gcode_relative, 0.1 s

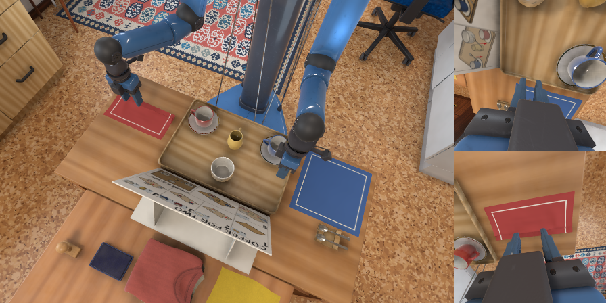R 466 -333 96, 0 7 -100, 1 -100 -7, 43. L 504 244 116, 17 0 -98, -98 0 -17, 20. Base. Camera 882 154 926, -41 -11 -91, -40 91 7

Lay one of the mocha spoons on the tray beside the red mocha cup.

T1 G91 G1 X0.1 Y-7.0 Z-0.2
M100 (base) 0.1 7.2 0.0
